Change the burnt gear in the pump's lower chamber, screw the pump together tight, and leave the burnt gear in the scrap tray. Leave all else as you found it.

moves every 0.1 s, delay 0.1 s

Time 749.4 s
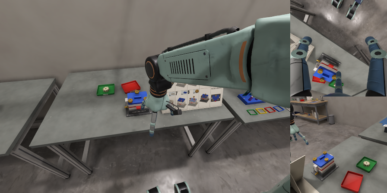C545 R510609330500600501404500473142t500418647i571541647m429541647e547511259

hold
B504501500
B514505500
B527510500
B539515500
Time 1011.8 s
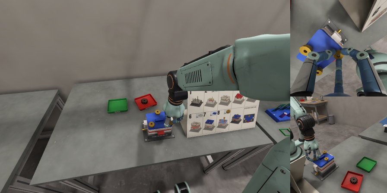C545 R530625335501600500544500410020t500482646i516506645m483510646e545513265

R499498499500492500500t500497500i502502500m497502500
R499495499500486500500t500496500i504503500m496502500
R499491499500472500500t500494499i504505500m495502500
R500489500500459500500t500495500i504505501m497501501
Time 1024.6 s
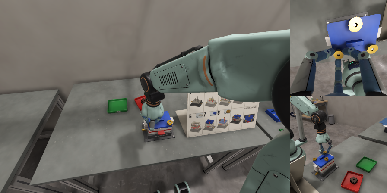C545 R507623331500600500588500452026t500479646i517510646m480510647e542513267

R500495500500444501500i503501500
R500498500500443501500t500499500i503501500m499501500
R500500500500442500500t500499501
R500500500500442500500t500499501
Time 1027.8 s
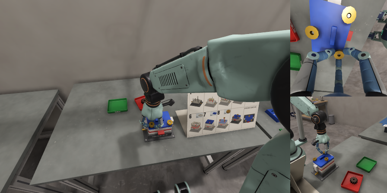C545 R507624331500600500483500401025t500482647i518510647m482511647e542513268

R500501499500525500500t500512493i482490490m519489490
R500501499500538500500t500517490i475486485m524486486
R500500500500549500500i476488486
R501500500500553500500m521488487
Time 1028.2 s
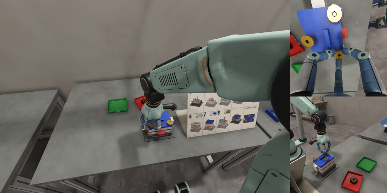C545 R507624331500600500447500415021t500483646i518509646m484509646e542513268

R500500499500554500500m521489488
R500499499500553499500
R500500499500554499500
R499500500500553500500
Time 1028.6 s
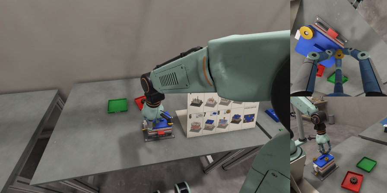C545 R507624331500600500402500481020t500483646i518509646m484509646e542513268

R499499500500553500500
R499500500500553500500
R499500500500554500500
R499499500500555500500
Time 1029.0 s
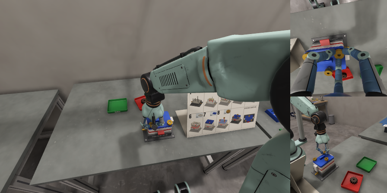C545 R507624331500600500418500557020t500483646i518509646m485509646e542514268

R499500501500553500500
R499500501501554500500
R498500501501553500500
R498500501500553500500i475491486m520489488
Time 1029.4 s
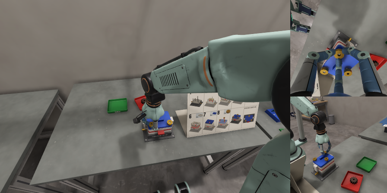C545 R507624331500600500487500599020t500483646i518508646m485509646e542513268

R499500502500555500500
R499500502500553500500
R499500502500553500500
R500500502501554499500
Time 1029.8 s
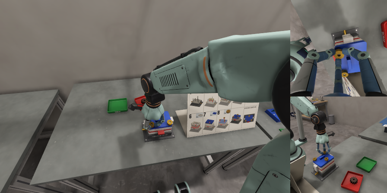C545 R507624331500600500563500577020t500483646i517509646m484508646e542513268

R500500502501555499500
R500500502500554500500
R500500502500554500500
R501500502501553499500t500518491i477489487m522491488
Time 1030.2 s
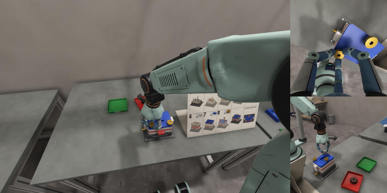C545 R507624331500600500600500505020t500483646i517509646m484508646e542513268

R501500502501550499500
R501500501500531500500
hold
hold
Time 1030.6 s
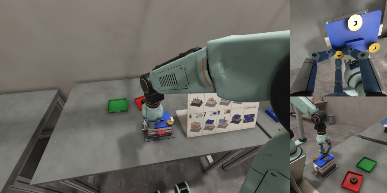C545 R506624331500600500581500442020t500483646i517509646m484509646e542513268

hold
R501500501500498500500t500509496i488494494m511495495
R501499501500496500500t500501500i499500500m501500500
R501497501501492500500t500498500i502501500m498501500
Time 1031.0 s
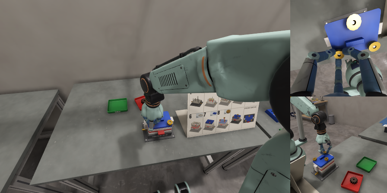C545 R506624331500600500582500442021t500483646i517509646m484509646e542514268

R501495501501485500500t500496500i503502500m497502500
R501493501500467500500t500494499i505502499m496503499
R501492500500451500500t500494500i504502500m497503499
R500494500500443500500i502501500
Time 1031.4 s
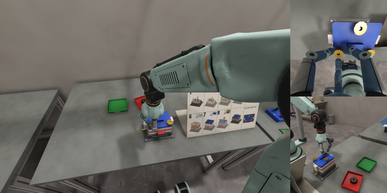C545 R507622331500600500597500476031t500477646i521511646m480511646e543513267

R500498500499443500500
R500500500499443500500
R500500500500443501500
R500500500500443501500
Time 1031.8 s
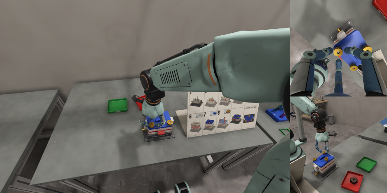C545 R507621331500600500580500559035t500475646i522512646m478513646e543513266

R500500500500442500500
R500500500500442500500
R500500500499444500500
R500500500499443500500
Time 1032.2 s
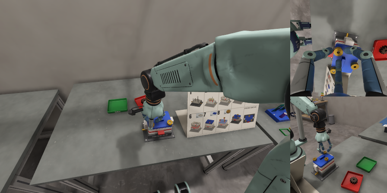C545 R507621331500600500506500600035t500474646i522512646m478513646e543513266

R500501501500442501500
R500500500500443501500
R500500500500443500500
R500500500500443500500
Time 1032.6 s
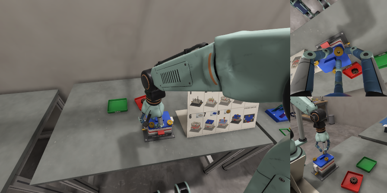C545 R507621331499600500426500568035t500474646i522512646m478513646e543513266

R500500500500443500500
R500500500500442500500
R500500500500442500500
R500500500500443500500
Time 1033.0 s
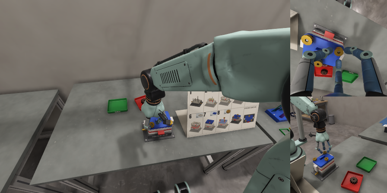C545 R507621331500600500401500486035t500474646i522512646m478513646e543513266

R500500500500443500500
R500503500500443500500
R500505500500444501500
R500507500499454500500
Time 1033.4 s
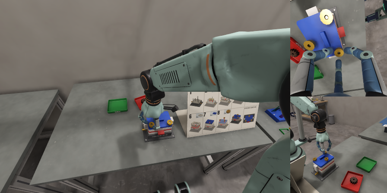C545 R507622331500600500447500415035t500474646i522512646m478513646e543513267

R500508500500465500500
R499505500500480500500
hold
R500500500
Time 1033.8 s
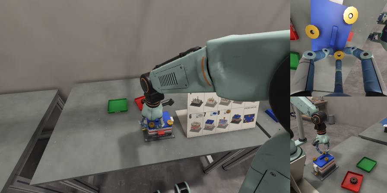C545 R507624331501600500488500401035t500474646i522512646m478513646e542514268

hold
Rt500505500i496499500m503498500
hold
R501500500500501500500t500505500i496498500
R501500500500502500500t500505500i497498500m503498500
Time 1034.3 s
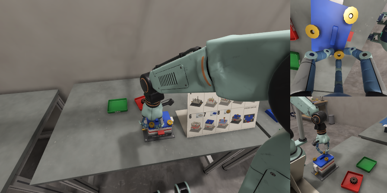C545 R507624331501600500488500401028t500479646i519511646m480511646e542514268

R500500500500503500500t500505500i497498500m503498500
R500500500500504500500t500502500i497498500
R500500500500507500500i499500500m500501500
R500500500500516500500t500508496i491495495m508495496
